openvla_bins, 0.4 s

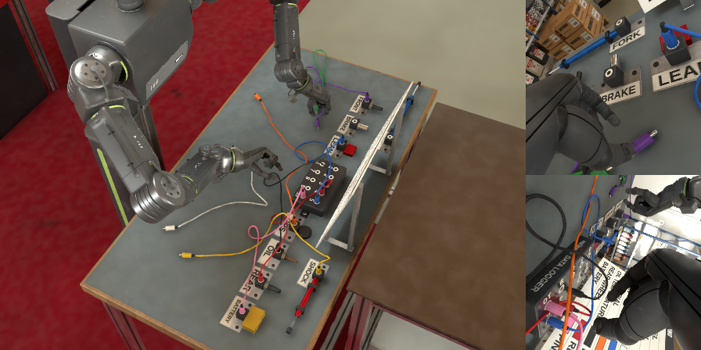R 39 -7 1624, 83 55 8, 42 -72 56, 11, tips 13 23 105, 12 56 105, 5 36 62, -8 34 55, -18 33 50. L 181 -199 1856, 3 62 78, -100 2 2, 13, tips 13 -22 105, 13 -57 105, 5 -37 62, -9 -34 55, -17 -33 50. Base. Camera 1381, -3 -63 -78

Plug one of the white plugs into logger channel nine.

72 144 123 142 84 135 35 128 128 128 128 128 128 128 128 128 128 128 128 128 128 128 128 128 128 128 128 128 40 128 128 128 128 128 128 128 128 128 128 128 128 128 128 128 128 128 128
